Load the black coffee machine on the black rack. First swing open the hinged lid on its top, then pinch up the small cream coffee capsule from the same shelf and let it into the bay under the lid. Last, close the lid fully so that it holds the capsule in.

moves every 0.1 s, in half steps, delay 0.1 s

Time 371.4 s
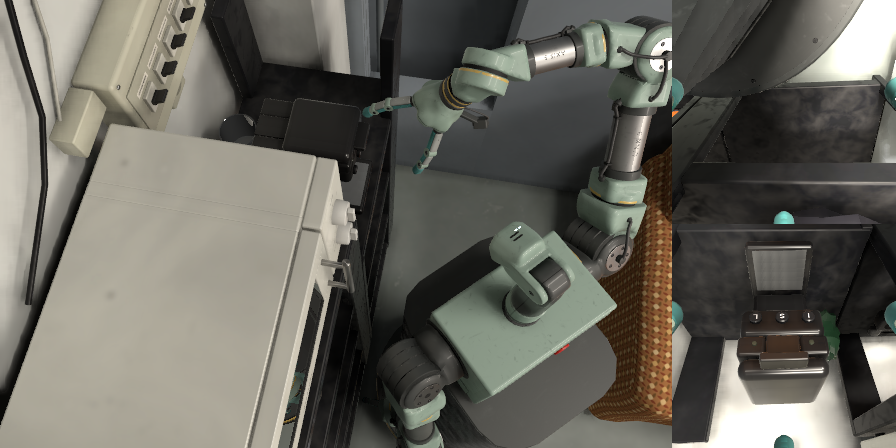C570 R515768390450586505442471424142t500418647i571541647m430541647e612725401 L509999276492599509525511404142t500582647i571459647m429459647e523878250

hold
hold
hold
hold
hold
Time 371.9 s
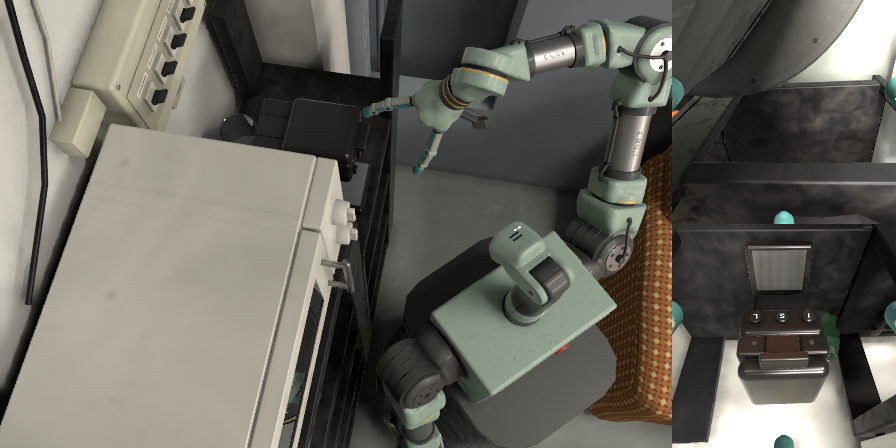C570 R515768390450586505442471424142t500418647i571541647m430541647e612725401 L509999276492599509525511404142t500582647i571459647m429459647e523878250

hold
hold
hold
hold
hold
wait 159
done
